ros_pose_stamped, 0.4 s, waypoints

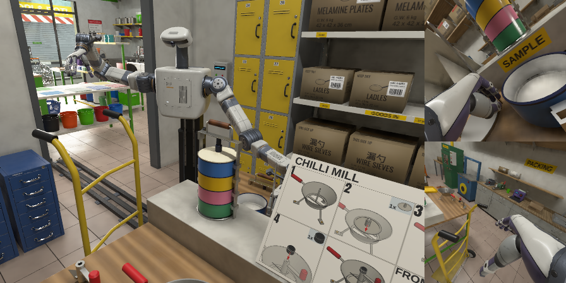R 384 -384 482, 20 36 -91, 98 -4 20, 96, tips 15 -12 123, 21 106 124, 4 106 125, -13 107 122, -28 104 102. L 627 574 29, 50 -17 -85, -81 27 -52, 6, tips 15 -36 124, 21 -57 126, 4 -58 125, -13 -58 122, -27 -60 109. Base. Camera 1512 574 638, -91 -24 -34, -27 96 2
right_pose: {position: {x: 0.3843, y: -0.3842, z: 0.4821}, orientation: {x: -0.693, y: -0.689, z: -0.203, w: 0.060}}
right_gripper: {position: 0.0960}
right_thumb: {thumb_x: 0.0150, thumb_y: -0.0120, thumb_z: 0.1231}
right_index: {index_x: 0.0211, index_y: 0.1056, index_z: 0.1242}
right_middle: {middle_x: 0.0040, middle_y: 0.1062, middle_z: 0.1253}
right_ring: {ring_x: -0.0125, ring_y: 0.1067, ring_z: 0.1216}
right_little: {little_x: -0.0281, little_y: 0.1044, little_z: 0.1022}
left_pose: {position: {x: 0.6272, y: 0.5745, z: 0.0285}, orientation: {x: -0.563, y: 0.780, z: -0.222, w: 0.157}}
left_gripper: {position: 0.0062}
left_thumb: {thumb_x: 0.0146, thumb_y: -0.0363, thumb_z: 0.1242}
left_index: {index_x: 0.0209, index_y: -0.0571, index_z: 0.1256}
left_middle: {middle_x: 0.0038, middle_y: -0.0577, middle_z: 0.1254}
left_ring: {ring_x: -0.0125, ring_y: -0.0582, ring_z: 0.1219}
left_little: {little_x: -0.0275, little_y: -0.0598, little_z: 0.1094}
base: {forward: 0.0000, left: 0.0000, turn_left: 0.000}

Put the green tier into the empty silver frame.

right_pose: {position: {x: 0.3844, y: -0.3844, z: 0.4818}, orientation: {x: -0.693, y: -0.689, z: -0.203, w: 0.060}}
left_pose: {position: {x: 0.6601, y: 0.5645, z: 0.0284}, orientation: {x: -0.563, y: 0.780, z: -0.220, w: 0.158}}
left_gripper: {position: 0.0065}
left_thumb: {thumb_x: 0.0145, thumb_y: -0.0367, thumb_z: 0.1237}
left_index: {index_x: 0.0211, index_y: -0.0574, index_z: 0.1250}
left_middle: {middle_x: 0.0041, middle_y: -0.0579, middle_z: 0.1250}
left_ring: {ring_x: -0.0125, ring_y: -0.0581, ring_z: 0.1219}
left_little: {little_x: -0.0274, little_y: -0.0597, little_z: 0.1094}
base: {forward: 0.0000, left: -0.0001, turn_left: 0.000}
